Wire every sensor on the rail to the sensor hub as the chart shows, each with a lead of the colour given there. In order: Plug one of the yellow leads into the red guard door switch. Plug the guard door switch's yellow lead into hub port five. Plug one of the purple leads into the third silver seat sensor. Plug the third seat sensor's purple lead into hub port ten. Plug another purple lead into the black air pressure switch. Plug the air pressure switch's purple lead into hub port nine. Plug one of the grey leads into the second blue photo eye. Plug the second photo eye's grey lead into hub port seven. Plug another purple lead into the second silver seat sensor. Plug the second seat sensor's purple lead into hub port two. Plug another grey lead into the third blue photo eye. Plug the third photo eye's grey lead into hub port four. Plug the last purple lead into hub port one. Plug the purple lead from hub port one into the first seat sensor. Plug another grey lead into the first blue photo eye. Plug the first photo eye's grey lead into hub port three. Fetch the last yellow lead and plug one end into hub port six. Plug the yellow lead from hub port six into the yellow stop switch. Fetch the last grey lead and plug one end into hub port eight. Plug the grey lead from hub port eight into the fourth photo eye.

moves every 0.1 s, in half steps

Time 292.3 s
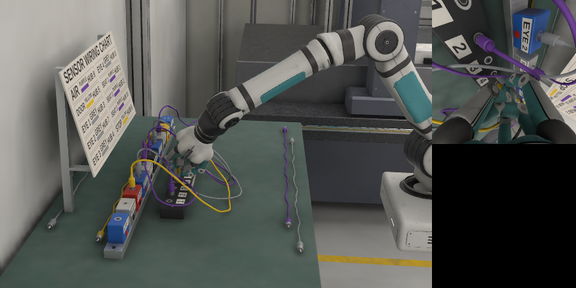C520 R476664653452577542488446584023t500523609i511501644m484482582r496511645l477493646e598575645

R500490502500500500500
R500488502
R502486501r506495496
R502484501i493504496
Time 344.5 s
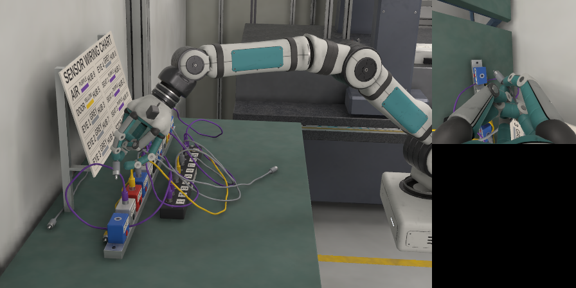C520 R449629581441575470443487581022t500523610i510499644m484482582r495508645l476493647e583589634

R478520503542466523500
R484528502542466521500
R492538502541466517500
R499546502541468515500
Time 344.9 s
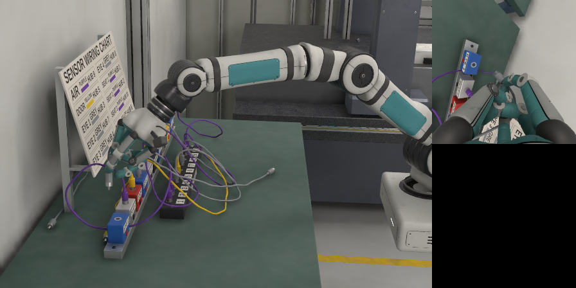C520 R446637582437574478429456555022t500523610i510499644m484482581r495508645l476493647e581592632

R503558503533476511500
R503566503522484505500
R502556501
R502540501
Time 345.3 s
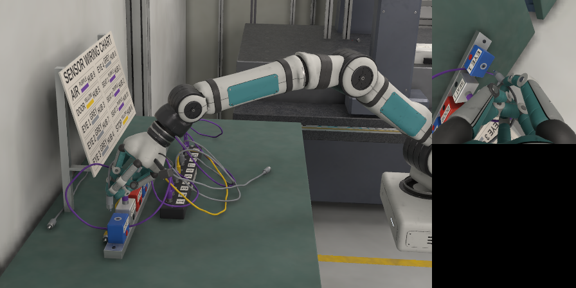C520 R445650582436575482426446540022t500523609i510499644m484482582r495508645l476493647e581593630

R504516501
R504504501
hold
hold
hold
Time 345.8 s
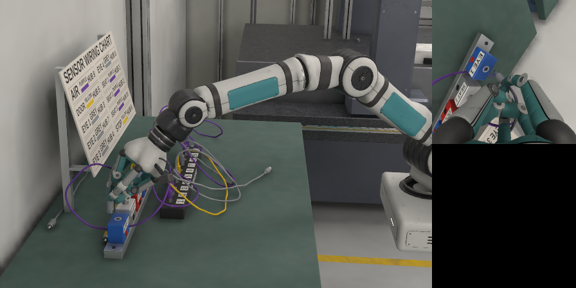C520 R446652582436575482426446541022t500523610i510499644m484482581r495508645l476493647e581593630

R509498502502500500500
R515500503505500497500
R519500502505500495500
R519500502505500495500
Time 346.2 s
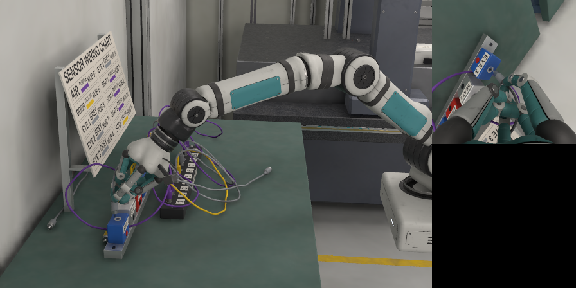C520 R449652582438577484425447539022t500523609i510499644m484482582r495508645l476493647e581592630

R513500503
R505500503
R502502501500500498500
R502504501
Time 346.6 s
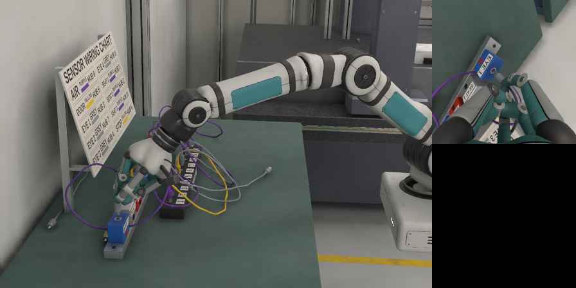C520 R449653582439578485424448538022t500523610i510499644m484482581r495508645l476493647e582592630

R503506503
R503508503
R505508503
R504510501
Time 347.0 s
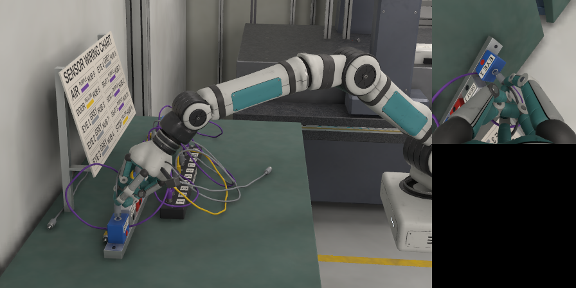C520 R450655582439578485424448538022t500523609i510500644m484482582r496509645l476493647e582592630

R504512501
R505514503
R505516503
R503518503
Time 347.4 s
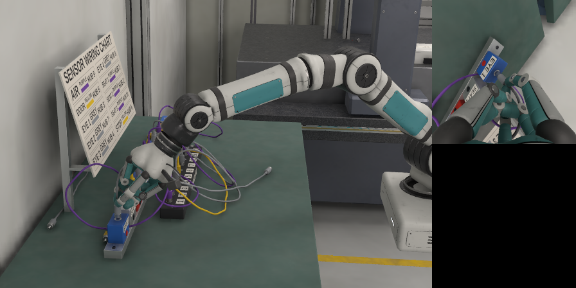C520 R450656582439577484424448539023t500523610i511501644m484482582r498511644l476493647e582591630

R502520501
R505520503
R505522503
R505524503
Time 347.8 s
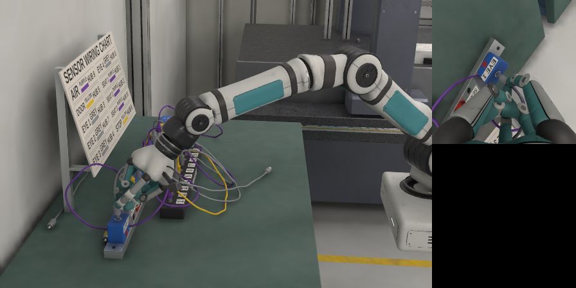C520 R450657582438577484425447539024t500523609i513503645m484482582r499513645l476493647e582591630

R505526503
R505528503i489498495r503490495
R505526503i490499495
R505530503
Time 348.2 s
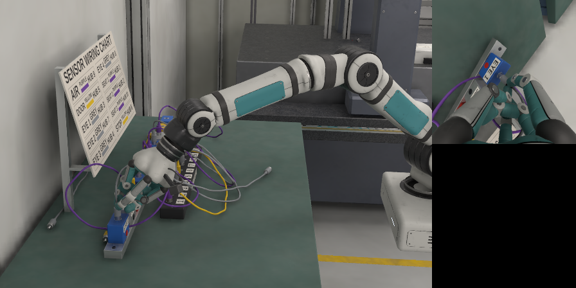C520 R451658582438576484425447539024t500523610i514504645m484482582r499514645l476493647e583591630

hold
hold
R500526502
R499522502
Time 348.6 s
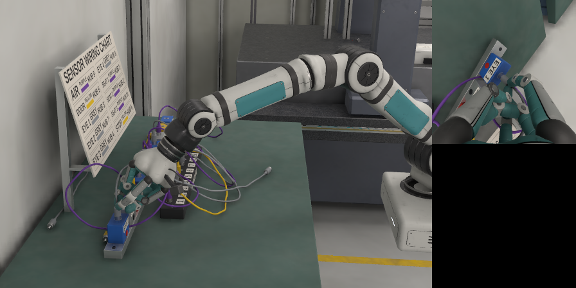C520 R451658582437576484425446539025t500523610i514504645m484482582r500514645l476493647e583591630

R494508499
R489492498
R492492500
Ri493503496r506494496
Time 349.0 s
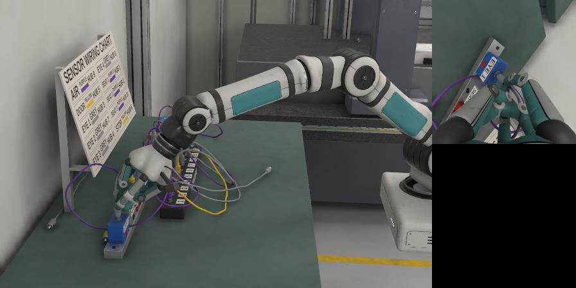C520 R449657582439578485424448538022t500523610i510498644m484482582r496508644l476493647e581592629

Rr507496496
hold
Ri506498500r496505500
hold
Ri506497500r495505500
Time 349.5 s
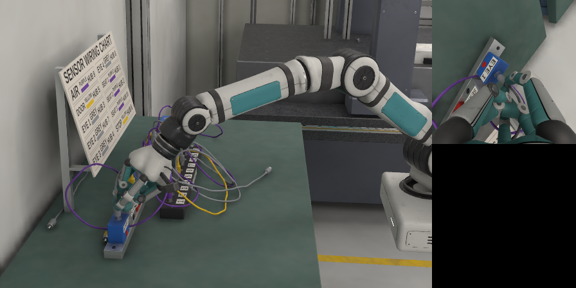C520 R449657582439578485424448538024t500523610i515497644m484482582r493512644l476493647e581593629

R502496501i506497501r495505501
Ri500499502r498501502
Ri497500502r501498502
Ri495501501r502496501
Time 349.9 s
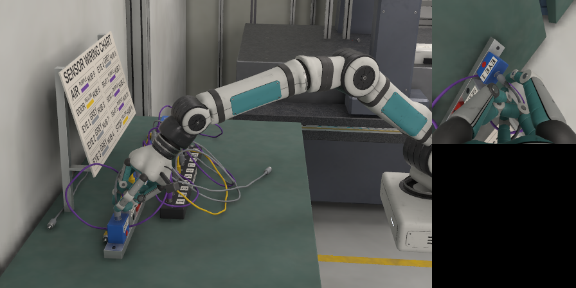C520 R450657582439578485424448538026t500523610i516496646m484482582r491513646l476493647e581592629

Ri497500501r501498501
hold
hold
R527486508r500499500
R553472516
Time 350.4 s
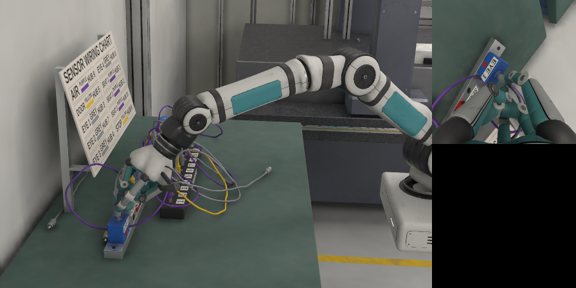C520 R450657582439578485424448538025t500523610i514496647m484482581r492512647l476493647e583590630

R578448526508494500500
R593440537518488498500
R598448557527484493500
R598466573535482490500
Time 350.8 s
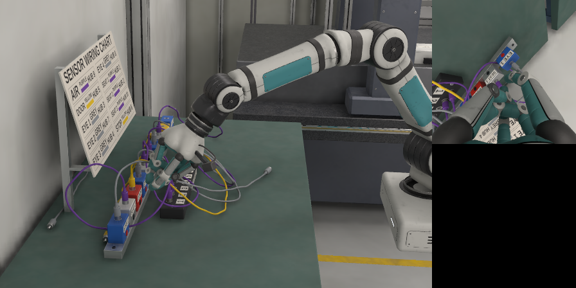C520 R468647589440579488421445529025t500523609i514496647m484482582r492511647l476493647e599576636

R596480584538480487500
R593488589541478484500
R591490589545478481500
R591492589549476480500
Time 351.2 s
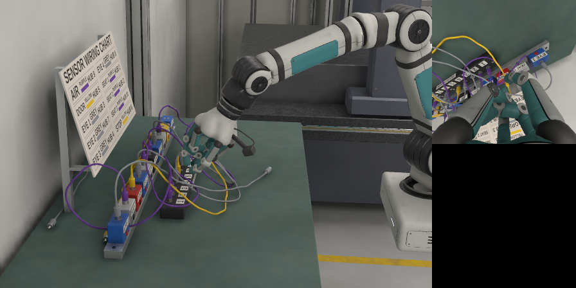C520 R488643607449586503414449500025t500523610i514496647m484482581r492511647l476493647e615567643

R590494592548474478500
R586496593547476474500
R581502596549478472500
R573508598548480468500
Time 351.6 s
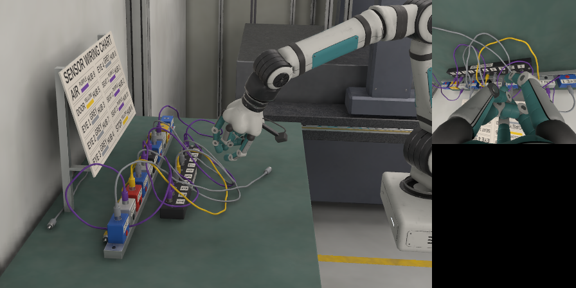C520 R510643630462588529410473465025t500523609i514496647m484482582r492511647l476493647e626564648

R566516603547482464500
R559524607544486461500
R552536607541490457500
R549546601538492454500
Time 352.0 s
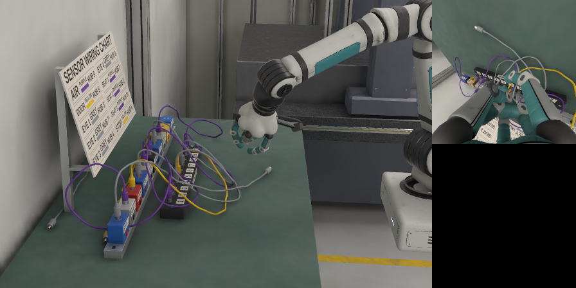C520 R522647650478584550412506452025t500523610i514496647m484482582r492511647l476493647e627564649

R547560592534496453500
R544570582530498452500
R539572567524498455500
R532566550516500463500
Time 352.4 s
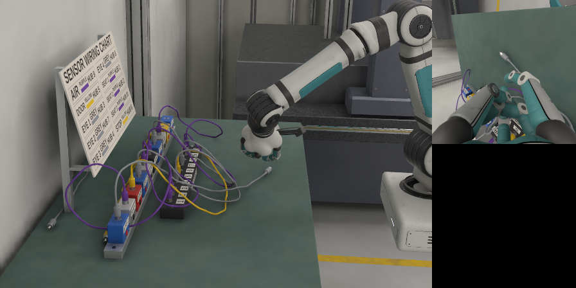C520 R533662671507571570426550456025t500523609i514496647m484482582r492511647l476493647e615567648

R522550534509500479500
R515532521504500491500
R511516510
R505504505
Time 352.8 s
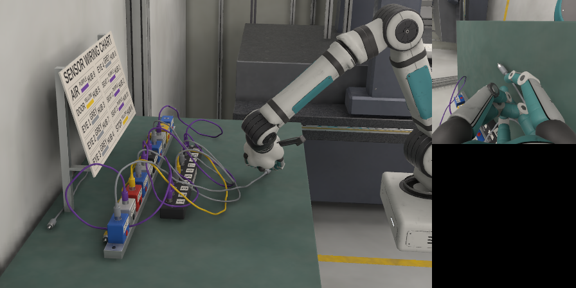C520 R537670676514567573431559458025t500523610i514496647m484482582r492511647l476493647e610569648

R503500503500500500500
hold
R500498502
hold
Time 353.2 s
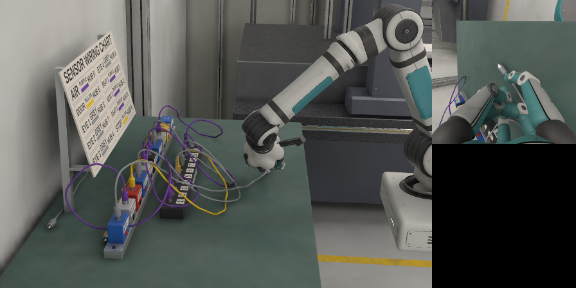C520 R537670677514567573432560458025t500523609i514496647m484482582r492511647l476493647e609569648

R501500504
R502506518
R502514533
R502526534500498500500
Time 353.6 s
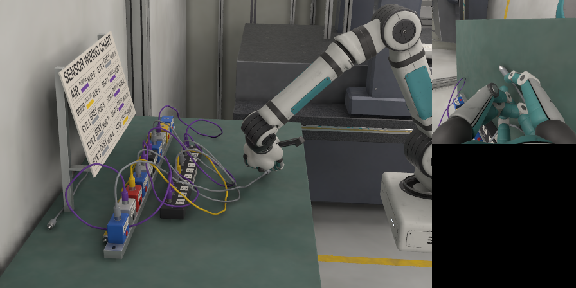C520 R537673681514567573432560458025t500523610i514496647m484482582r492511647l476493647e609569649

R502534526501496498500
R501532514
R501524506
hold
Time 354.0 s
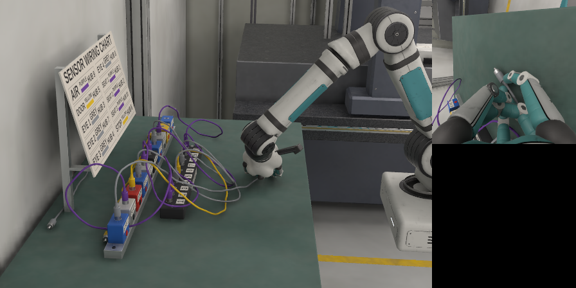C520 R537679683514566573433561458024t500523610i512494646m484482582r491509646l476493647e605571649

R502504501r501502501
R502502501i504503502r502505502
Ri506505502r503507502
Ri493508497r510495497
Ri488509492r512491492
Ri489507492r510492492
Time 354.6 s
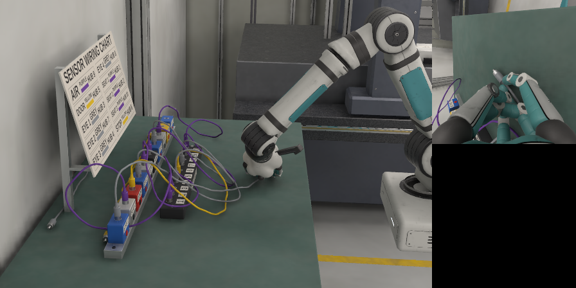C520 R537679683514566574433561457021t500523610i509496645m484482582r494507645l476493647e605571649

Ri493506494r508496494
Ri494507495r508497495
Ri495507496
hold
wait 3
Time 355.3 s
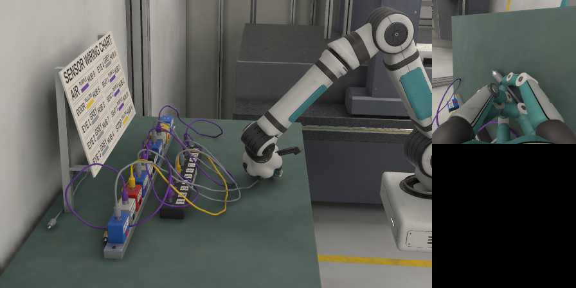C520 R537679684514566573433561457021t500523609i508496644m484482582r494507644l476493647e605571649

R498476499498500507500
R492450494494502516500
R489428490486508528500
R482422486479512540500
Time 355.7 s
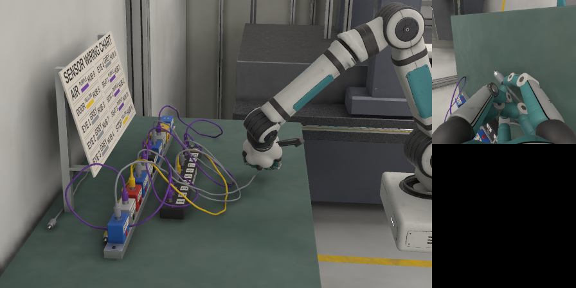C520 R535670682507571570425550456022t500523610i510498645m484482581r495509645l476493647e613567650

R473426482476514547500
R468436477474516547500
R462444472472516546500
R460452469469516544500
